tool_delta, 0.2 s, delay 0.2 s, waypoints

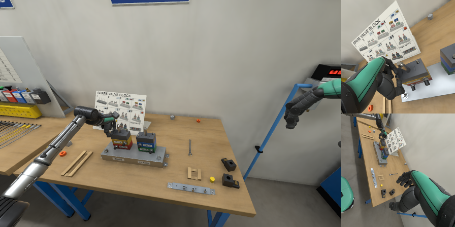R 301 157 190, 0 100 -1, -60 1 80, 62, tips 15 8 124, 21 85 125, 4 85 125, -13 85 122, -28 88 109. L -319 440 510, 1 100 0, 6 0 -100, 8, tips 18 -30 106, 18 -63 108, 7 -43 74, -10 -40 66, -21 -39 60. Base. Camera 602, 0 52 85, 100 -1 0

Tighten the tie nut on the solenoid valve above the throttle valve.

R500500500500500500501t500500500i500500500m500500500r500500500 L500500500500500500494t500496500i500507500m500500500r500500500l500500500 B500500500
